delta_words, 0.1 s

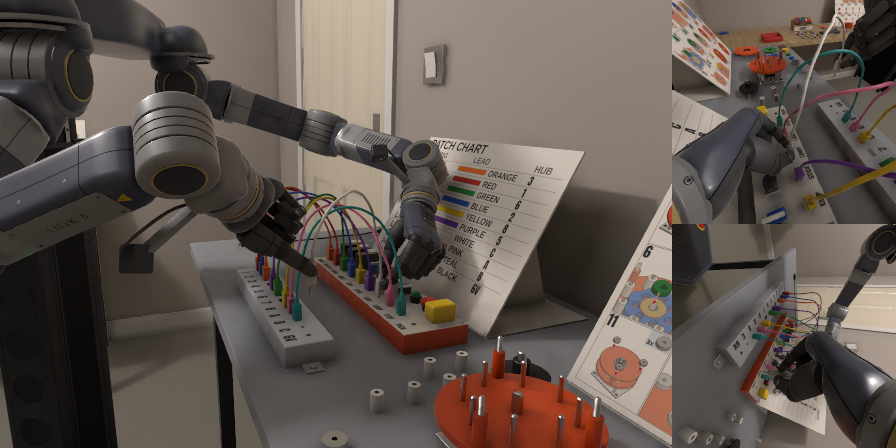R -38 181 579, 69 67 26, -36 1 93, 0, tips 15 36 123, 16 56 125, 6 45 63, -10 43 56, -22 42 51. L 75 258 745, -54 82 -21, -35 0 93, 0, tips 17 -37 124, 17 -57 125, 6 -45 63, -11 -43 56, -22 -42 51. Base. Camera 316, 0 22 98, 100 0 0

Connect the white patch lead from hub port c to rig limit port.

R right 0t501513495i503487495m500500501r500500500l500500500 L left 2 down 11 away 1 tipaway 0t501474488i504525487m500501500r500500500l500501500 B500500500
